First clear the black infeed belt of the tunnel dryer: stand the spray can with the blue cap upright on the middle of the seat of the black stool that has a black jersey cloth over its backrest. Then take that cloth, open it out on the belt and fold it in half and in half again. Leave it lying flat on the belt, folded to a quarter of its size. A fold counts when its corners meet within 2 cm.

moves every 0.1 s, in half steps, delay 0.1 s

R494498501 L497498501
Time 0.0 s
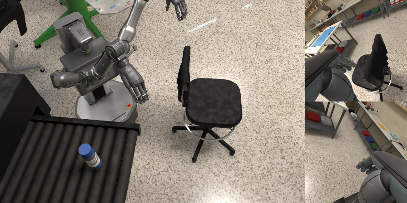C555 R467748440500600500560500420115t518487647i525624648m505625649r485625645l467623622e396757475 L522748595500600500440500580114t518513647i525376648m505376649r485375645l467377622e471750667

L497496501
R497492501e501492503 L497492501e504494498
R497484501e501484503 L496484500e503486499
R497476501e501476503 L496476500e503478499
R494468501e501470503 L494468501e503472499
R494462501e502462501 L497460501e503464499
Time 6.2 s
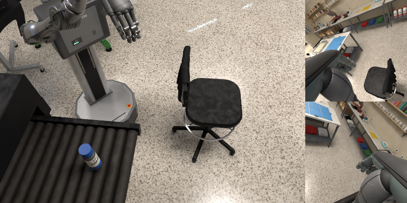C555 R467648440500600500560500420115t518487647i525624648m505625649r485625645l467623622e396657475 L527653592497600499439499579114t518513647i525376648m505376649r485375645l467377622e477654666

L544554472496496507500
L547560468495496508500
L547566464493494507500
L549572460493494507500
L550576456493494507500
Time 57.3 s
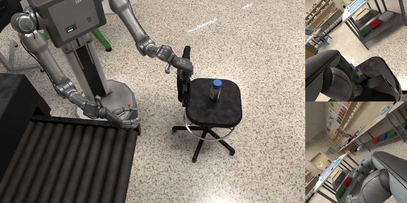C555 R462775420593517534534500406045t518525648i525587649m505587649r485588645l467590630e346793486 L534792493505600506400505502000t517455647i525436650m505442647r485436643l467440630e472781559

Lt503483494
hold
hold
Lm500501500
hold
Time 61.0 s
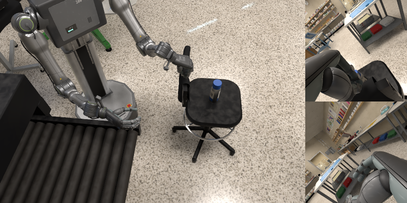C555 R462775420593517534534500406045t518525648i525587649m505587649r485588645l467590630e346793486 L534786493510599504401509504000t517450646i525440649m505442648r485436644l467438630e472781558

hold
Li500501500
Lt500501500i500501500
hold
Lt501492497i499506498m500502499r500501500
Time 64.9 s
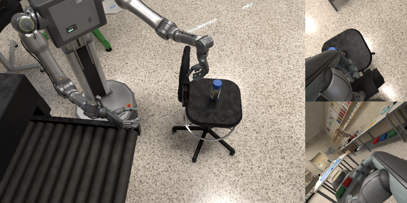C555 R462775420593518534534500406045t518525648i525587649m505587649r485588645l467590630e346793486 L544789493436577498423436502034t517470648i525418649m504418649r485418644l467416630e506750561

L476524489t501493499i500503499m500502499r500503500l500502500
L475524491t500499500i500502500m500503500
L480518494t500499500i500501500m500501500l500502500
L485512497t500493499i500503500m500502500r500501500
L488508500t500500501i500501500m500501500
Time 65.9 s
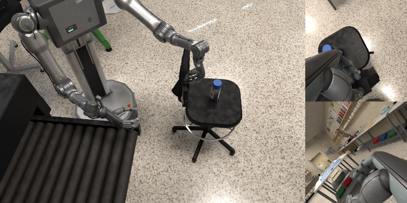C555 R462775420593518534534500406045t518525648i525587649m505587649r485588645l467590630e346793486 L539795491436576498423436502018t519460647i525425648m504424649r485426644l467423630e502755560

Lt499502501i500499501m500501500
Lt499503501i500498501
Lr500501500l500501500
Lt500502501
L494498501t500502501
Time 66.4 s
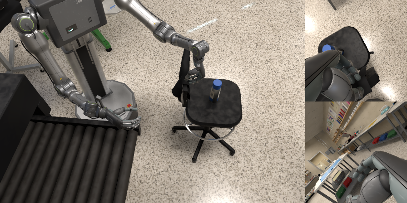C555 R462775420593518534534500406045t518525648i525587649m505587649r485588645l467590630e346793486 L539795491436576498423436502018t518460647i525425649m504424649r485429644l467426630e502755560

L494500501
L494500501m500501500r500501500l500501500
L493500500
L492502502
hold
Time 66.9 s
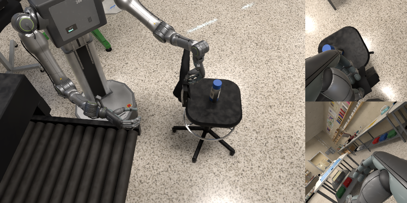C555 R462775420593518534534500406045t518525648i525587649m505587649r485588645l467590630e346793486 L539795491436577498423436502020t518462648i525425649m504425649r485430644l467428630e502756560

L494500501t500501500r500498500l500498500
Lt499499500i500502500m500502500r500497500l500497500
L497498501t500495499i500501500m501500500r500499500l500499500
L499496502t500488497i500505499m501502500r500501500l500501500
L500496500t501482495i500508498m500504499r500502500l500502500
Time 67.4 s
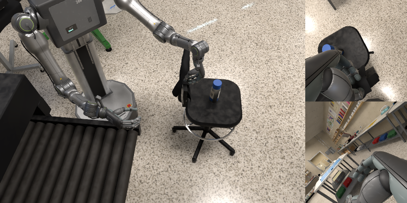C555 R462775420593518534534500406045t518525648i525587649m505587649r485588645l467590630e346793486 L538796491436576498423436502018t518462648i525426649m505426649r485428644l467426630e502756560

L502496501t501483495r500502500
Lt501485495i500505498m500505498r500502500l500502500
L503500502i500504499r500502500
Lt501488496l500502500
L503502502m500503499
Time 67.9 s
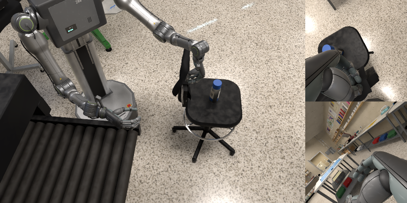C555 R462775420593517534534500406045t518525648i525587649m505587649r485588645l467590630e346793486 L539795490435576498424436502004t519453646i525434647m505429648r485431645l467429630e502755560

L503502502m500503500r500501500
Lt501488496i500502499r500502500l500501500
hold
L501504503i500502499m500502499l500501500
Lt501487496r500501500l500501500
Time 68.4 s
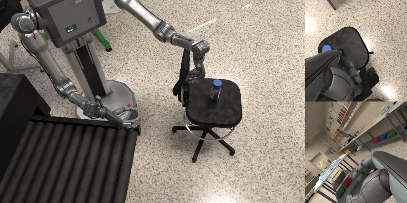C555 R462774420593517534534500406045t518525648i525587649m505587649r485588645l467590630e346793486 L539795490435576498424435502001t519453646i525436646m505431648r485433645l467430630e502755560

hold
Lm500502500
Li499502500l500501500
Lt501486495r500501500
Li500503500m500502499
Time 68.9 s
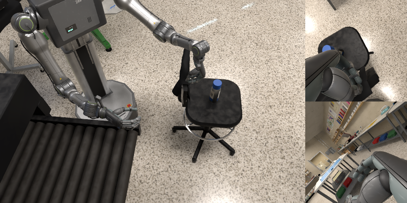C555 R462774420593517534534500406045t518525648i525587649m505587649r485588645l467590630e346793486 L539795490436576498424436502000t519453647i525436646m505433648r485434645l467431630e503754560

Lr500502500l500501500
Lm500502499
Lt501485494
Lm500502500
Ll500501500
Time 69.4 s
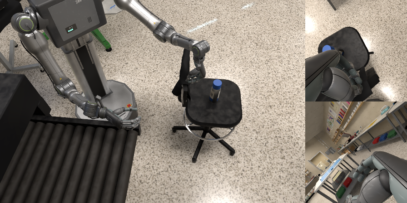C555 R462774420593517534534500406045t518525648i525587649m505587649r485588645l467590630e346793486 L539795490436576498424436502000t519453647i525438647m505434647r485435645l467433630e503754560

hold
Li500503499
Lt501484495
hold
Lm500502499r500501500
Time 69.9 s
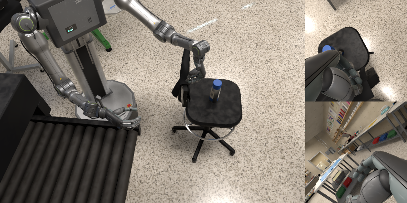C555 R462774420593517534534500406045t518525648i525587649m505587649r485588645l467590630e346793486 L540795490436576498423436502000t519453647i525438647m505434648r485435645l467434630e503754560

Lt501484494i499504499r500502500l500501500
hold
hold
hold
hold
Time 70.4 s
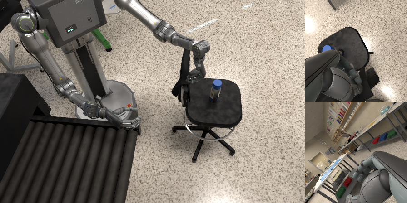C555 R462775420593517534534500406045t518525648i525587649m505587649r485588645l467590630e346793486 L540795490436576498423436502000t518453647i524438647m505435647r485436645l467435630e503754560

hold
hold
hold
hold
hold
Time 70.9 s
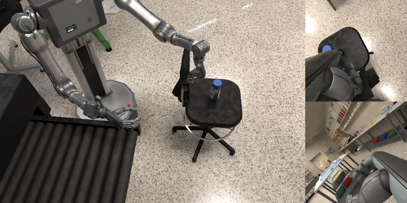C555 R462774420593517534534500406045t518525648i525587649m505587649r485588645l467590630e346793486 L540795490436576498423436502000t518453647i524438647m505435647r485436645l467435630e503754560

hold
hold
hold
hold
hold
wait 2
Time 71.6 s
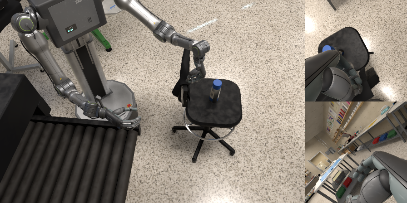C555 R462774420593517534534500406045t518525648i525587649m505587649r485588645l467590630e346793486 L540795490436576498423436502000t518453647i524438647m505435647r485436645l467435630e503754560

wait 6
L500504504t502482493i500505498m500503499
L501502503t502481493
L504498505
L507492504
L509484504i500506498l500501500
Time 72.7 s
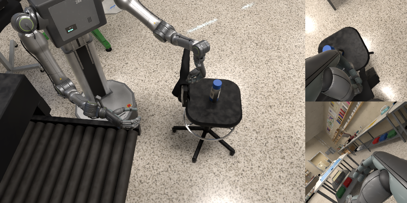C555 R462775420593517534534500406045t518525648i525587649m505587649r485588645l467590630e346793486 L540794490435576498424436502000t519450647i525437647m504436647r485437645l467435630e503754560

L509478504r500501500
L509468501t502487495m501502500
L506464502i499508497r500501500
L504470500i499509497r500501500
L503478502m500502499r500501500l500501500
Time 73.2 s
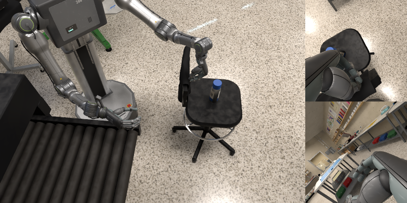C555 R462775420593518534534500406045t518525648i525587649m505587649r485588645l467590630e346793486 L542790491436577498423436502000t518445645i525435648m505437647r485438645l467436630e505751559

Lt502487494
Li499510496
hold
Lt502488495i499509496
Lt501497499i499504499m500500501
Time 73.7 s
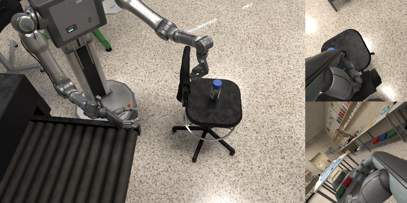C555 R462775420593518534534500406045t518525648i525587649m505587649r485588645l467590630e346793486 L543788491436576498423436502000t518445645i526435649m505437647r485438645l467437630e506750559

Lt500505501i500499500m500498501
Lm500498501
hold
Lt501497499i500503500m500501500
Lt502488496i499507498m500503499
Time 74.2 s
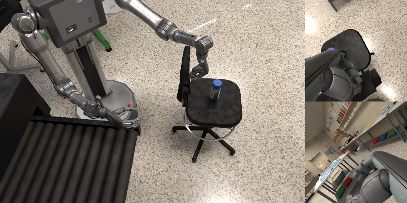C555 R462775420593518534534500406045t518525648i525587649m505587649r485588645l467590630e346793486 L543788491436576498423436502000t517450646i526435649m505436648r485438645l467437630e506750559

Lt500504502i500499501m500501501
Lt500503502i500502501m500503501
Lt500503501i500501500m500499500
Lt501494498i499505498m500502499
L494496501499500497500t501495498m500500499l500499500
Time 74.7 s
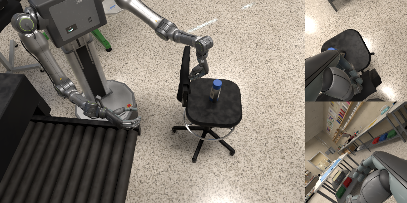C555 R462775420593518534534500406045t518525648i525587649m505587649r485588645l467590630e346793486 L543788491436576498423436502000t517451648i525436650m505438649r485438645l467437630e506750559

L493496500500500496500t501499500i500501499m500499500r500498500l500498500
L491496499500500488500t500506501i500496500m500495501r500494500l500494500
L488496500501500484500m500496500r500495500
L487494499500500481500t500506501i500496501m500496501r500495500l500495500
L487494499500500481500i500497500m500497500l500496500
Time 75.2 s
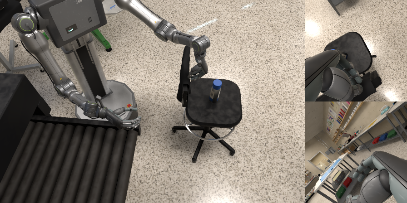C555 R462775420593518534534500406045t518525648i525587649m505587649r485588645l467590630e346793486 L542788491441581498419441502003t517455648i525433649m505434649r485433645l467431630e504752560

L487494499500500481500t500504500i500497500m500496500r500496500l500496500
L487494499502502482500i500497500
L485496497502502482500m500498500
L485494497501500479500t501502500i500498500r500499500l500499500
L485494497501500479500t501504500i500497500m500497500r500497500l500497500
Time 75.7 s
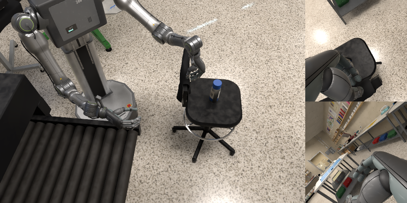C555 R462775420593517534534500406045t518525648i525587649m505587649r485588645l467590630e346793486 L541787490453588499412453502012t517459648i525429649m505429649r485429645l467426630e500758560

L485496497500500481500t500503500i500497500
L487496499500502481500t500503500i500497500m500497500r500497500l500497500
L487496499501500479500
L485496497501500479500t500503500i500497500m500496500r500496500l500497500
L484498499501500479500m500497500r500497500
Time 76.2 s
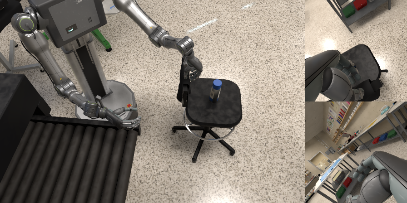C555 R462775420593517534534500406045t518525648i525587649m505587649r485588645l467590630e346793486 L539787489468595499405468502020t518463648i525425649m505426649r485425645l467422630e495764559

L484500499501502479500t500503500i500497500m500497500r500497500l500497500
L484500499501500479500
L484502499500500478500t500503500i500497500m500497500r500497500l500497500
L482504498501500477500t500506500i500494500m500494500r500494500l500494500
L479514499501500472500t500509500i500491500m500491500r500491500l500491500
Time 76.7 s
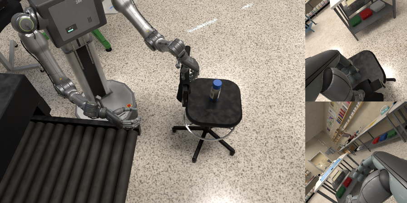C555 R462775420593517534534500406045t518525648i525587649m505587649r485588645l467590630e346793486 L537787489481598500402481502028t518467648i525421649m505422649r485421645l467419630e487770558

L475528498502500468500t500506500i500494500m500494500r500494500l500495500
L476542501500500471500t500501500i500499500m500499500r500499500l501500500
L482550503499500480500t501500500i500501500m500501500r500501500l501500500
L489548502500500488500t500504500i500497500m500497500r500497500l500496500
L494542501i500496500m500496500r500496500
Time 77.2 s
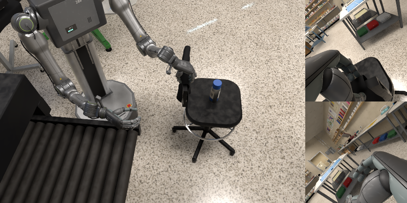C555 R462775420593517534534500406045t518525648i525587649m505587649r485588645l467590630e346793486 L534795489502600500400502502042t518474648i525415649m505415649r485414645l468412630e473781558

L497528501m500496500
hold
hold
Lt500499500r500501500l500499500
L499498502t500495500i500504500m500504500r500505500l500503500
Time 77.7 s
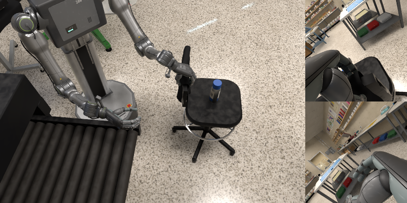C555 R462775420593517534534500406045t518525648i525587649m505587649r485588645l467590630e346793486 L534800489504600500400504502050t517478648i525411649m505410649r485410645l467408630e469783559

Lt500494500i500505500m500507500r500506500l500506500
Li500505500m500505500r500506500l500509500
Lt500496500i500505500m500505500r500505500l500504500
Lt500497500i500505500m500505500l500503500
Lt500496500
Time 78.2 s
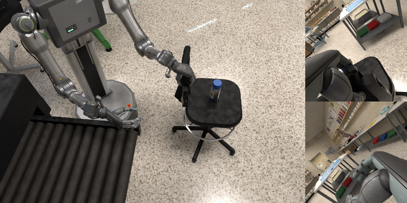C555 R462775420593517534534500406045t518525648i525587649m505587649r485588645l467590630e346793486 L534800489504600500400504502036t518471648i525417649m505417649r485418645l467416630e469783560

Lm500501500r500505499l500505500
Lt501496499i500503499m500502499r500506499l500506500
Lt501496499
hold
Li500502500r501502499
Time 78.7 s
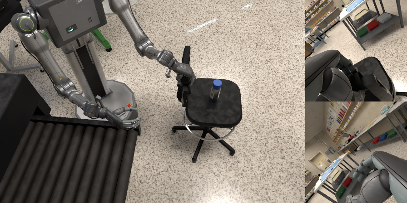C555 R462775420593518534534500406045t518525648i525587649m505587649r485588645l467590630e346793486 L534800489504600500400504502031t518469648i525420649m505420649r485421645l466420631e469783560

Lm500501500
hold
Lr500501500
hold
hold
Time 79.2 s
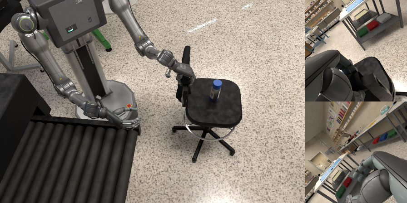C555 R462775420593517534534500406045t518525648i525587649m505587649r485588645l467590630e346793486 L534800489504600500400504502031t518469648i525421649m505420649r485420645l467420631e469783560

hold
hold
hold
hold
hold
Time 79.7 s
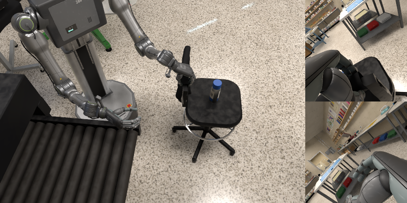C555 R462775420593517534534500406045t518525648i525587649m505587649r485588645l467590630e346793486 L534800489504600500400504502031t518469648i525421649m505420649r485420645l467420631e469783560

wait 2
L496498500
L497498498
L498498492t500495500
L498498484r500502499
L498498477t500495499i500503500m500502500
L498498470t501494499
L496498466m500503500r500501500
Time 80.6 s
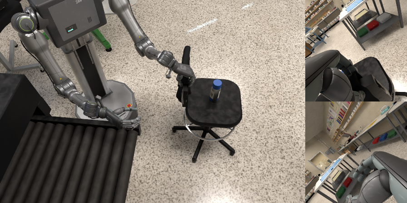C555 R462774420593517534534500406045t518525648i525587649m505587649r485588645l467590630e346793486 L534800487503600500400503502031t517469648i525421649m505420649r485420645l466420631e469782558

L496498466t502494499i500503499
L494498465i500504499
L494498465m500503499
L494498465
L494498465l501502499
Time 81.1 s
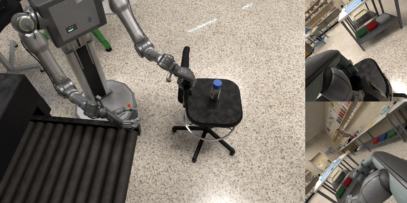C555 R462775420593518534534500406045t518525648i525587649m505587649r485588645l467590630e346793486 L535800481504600501400504502028t517467648i525421649m505420650r485420645l466421631e469779553

L495498463
L494498465
L494498465l501501500
L496496466l501501500
L494496468t500498500i500501500m500503499
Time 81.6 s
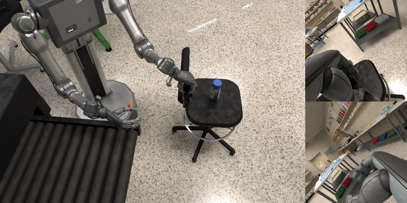C555 R462775420593518534534500406045t518525648i525587649m505587649r485588645l467590630e346793486 L534800474504600501400504502023t518464647i525425649m504421649r485420645l466421630e469776547

L494496468t499503501i500498501m500501500
Lt499500501i500501501m500504500r500505500l501504500
Lt500498500i500504500m500504500r500506500l501506500
R497498501 Lt500496500i500506500m500505500r500506499
Lt500496500i500506500m500505500r501502499l502501499
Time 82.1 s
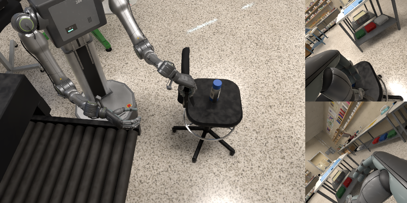C555 R462775420593517534534500406045t518525648i525587649m505587649r485588645l467590630e346793486 L534800468504600501400504502021t518463648i525425650m504424649r485421645l466421630e469773543

Lt500497500i500505500m500505500
R497498501 L497496501500500500500t500496500i500506500m500505500
Lt500496500i500506500m500505500
Lt500496500i500506500m500505500l501500500
Lt500496500i500506499m500505500
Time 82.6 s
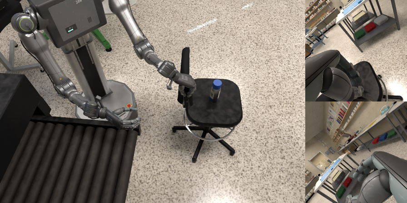C555 R462775420593517534534500406045t518525648i525587649m505587649r485588645l467590630e346793486 L535800468503600500400503502005t518457648i525435650m504433649r485422645l467421630e469773543

Lt500496500i500506499m500505500
Lt500496500m500505500
R496496502 Lt500495500m500506500
Lt500494500
Lt500493500
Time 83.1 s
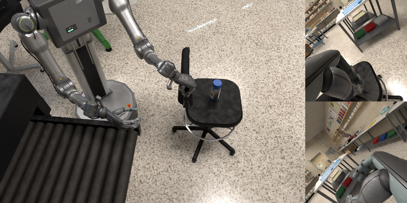C555 R462775420593517534534500406045t518525648i525587649m505587649r485588645l467590630e346793486 L535800468503600500400503502000t518453649i525440650m504441649r485422645l467421630e469773543

R499498502 Lt500494498i499504499
Lt501491497i499506498m501502499
R499498502
hold
hold
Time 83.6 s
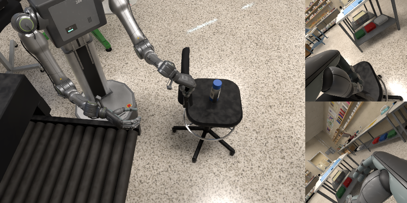C555 R462775420593517534534500406045t518525648i525587649m505587649r485588645l467590630e346793486 L535800468503600500400503502000t518451649i525440650m505442650r485422645l467421630e469773543

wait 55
L497494501r500503499
L497490501t501494498i500504499m500500499r500508500l499506501
L496484500t500500499i500497500m500494500r500510500l499508501
L497478498t500498499i499500500m500497500r499512500l500513500
L494474498t500501499i500495500m500495499r501514497l501510499
L492472497t501498499i500498499m500500499r502516496l503512498
L491472496t501501499i500494500m500497500r502512495l504507498
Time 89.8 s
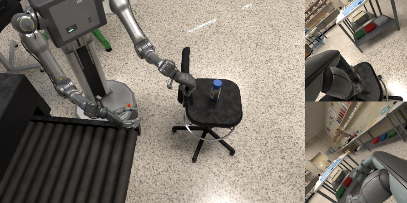C555 R463775420593518534534500406045t518525648i525587649m505587649r485588645l467590630e346793486 L535798468503600500400503503000t517453649i525439650m505438649r484428648l465429631e470772543

L491470496t501500500i500495501m500499501r502513495l504507497
L489472498t500504500i500495500m500495500r502508495l503501498
R497498501 L491476503t500502500i500500499m500498500r501508495l500498499
L496480509t500505500i500497499m500495500r500496499l499492501
R501498503 L500482514t500501500i500499500m500499500r499493502l499495501
